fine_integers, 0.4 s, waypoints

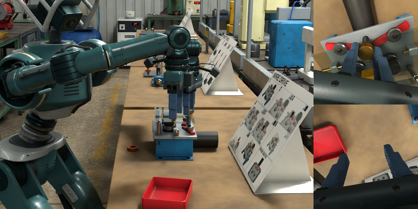R 559 -187 196, 0 0 -100, -17 99 0, 61. L 497 79 134, 0 0 -100, -6 -100 0, 25. Base. Camera 1095 -1500 554, -40 89 -23, 91 41 1
55869,-18674,19621,2644,-31295,-41,6122,49703,7870,13437,31396,-884,45,2480,0,0,0

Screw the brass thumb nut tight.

55864,-18733,19583,2639,-31297,-46,6122,49723,7746,13426,27421,-15293,31,0,-6,-18,-1
